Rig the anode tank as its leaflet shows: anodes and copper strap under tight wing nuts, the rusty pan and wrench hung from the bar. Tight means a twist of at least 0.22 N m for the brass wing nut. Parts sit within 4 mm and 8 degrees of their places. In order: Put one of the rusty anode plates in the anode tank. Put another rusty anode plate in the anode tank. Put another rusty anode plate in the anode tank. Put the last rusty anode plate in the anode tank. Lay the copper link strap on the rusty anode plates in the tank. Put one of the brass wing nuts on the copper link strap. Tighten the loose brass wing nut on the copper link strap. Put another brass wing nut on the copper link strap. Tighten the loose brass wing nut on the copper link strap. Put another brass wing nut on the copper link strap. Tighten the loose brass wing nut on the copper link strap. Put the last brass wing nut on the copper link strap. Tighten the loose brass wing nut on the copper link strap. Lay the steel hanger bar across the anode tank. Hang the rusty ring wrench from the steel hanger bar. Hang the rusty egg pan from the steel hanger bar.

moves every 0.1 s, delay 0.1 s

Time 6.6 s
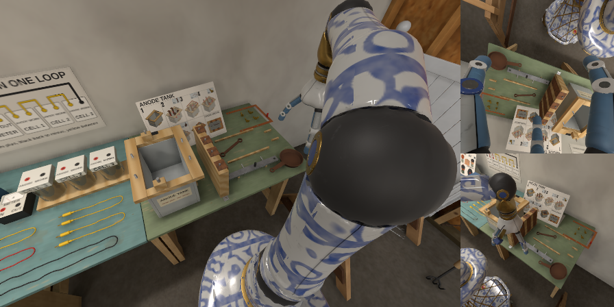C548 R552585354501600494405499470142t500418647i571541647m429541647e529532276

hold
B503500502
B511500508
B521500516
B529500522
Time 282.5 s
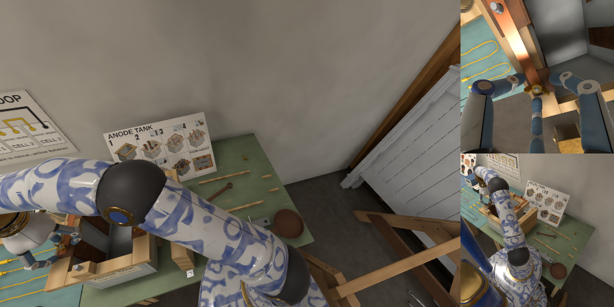C548 R384635287504600505585499447044t500470646i526515646m473515646e464562287

hold
R500499500500502500500t500505500i496497500m504498500
R500499500500504500500t500511500i491495500m509495500
R500500500500512500500t500511500i490494500m509495500
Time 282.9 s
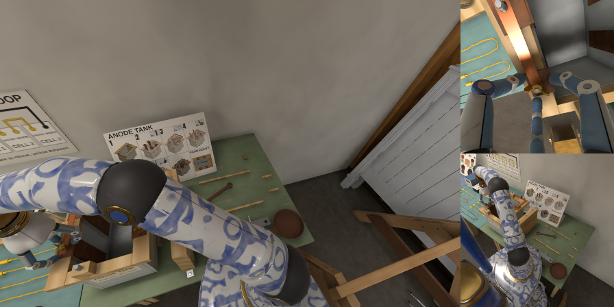C548 R384635287504600504584499445040t500473646i524514646m475514646e464562287

R500500500500523500500t500511500i490494500m510495500
R500500500500538500500t500505500i496498500m505497500
R500500500500551500500t500503500i496498500m504498500
R500500499500557500500i499500500
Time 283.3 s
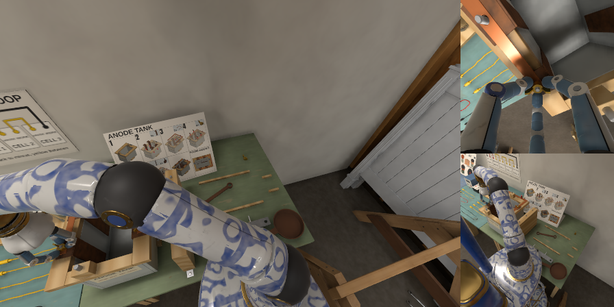C548 R383635287506600502554499416018t500485647i515508647m484509646e464561284

R500500499500559500500t500503499i494498498m504498498
R500500500500559500500t500506497i489496495m508495496e499499486
R500500500500559500500t500509496i485494493m511493494
R500499499500559500500i486496493
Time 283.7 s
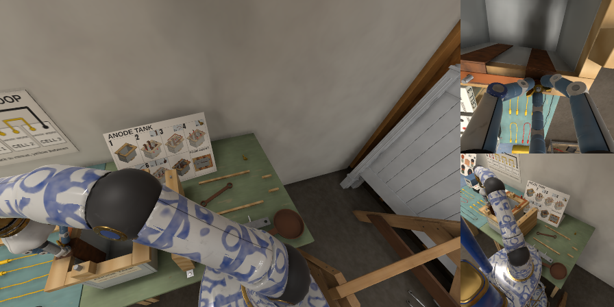C548 R382635289505600497471499404013t500488645i515504646m487509646e464561279

R500499500500559500500t500507497i487498495
R499499500500558500500i488499495
R499499500500558500500
R499500501500559500500m509493495
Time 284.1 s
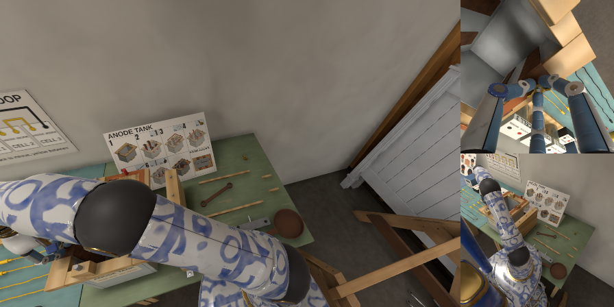C548 R383635290502600494408499460011t500488645i514502646m488508645e463561275

R499500501500559500500i488500495
R499499502500559500500
R499499502501559500500e497503487
R499500503501559500500
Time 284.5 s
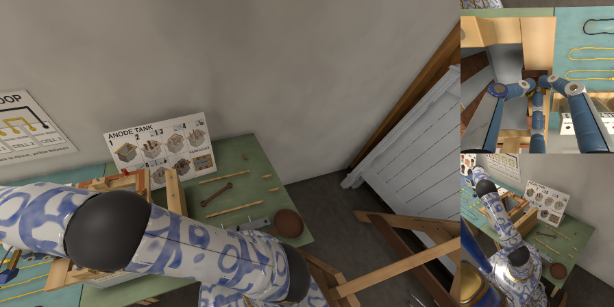C548 R384635290497600495410499544011t500488645i514502645m488508645e462561271

R499500503500559500500i488501496m508493495
R500499503500559501500
R500499503501559500500i489502496m508494495
R501499503501559500500t500507496
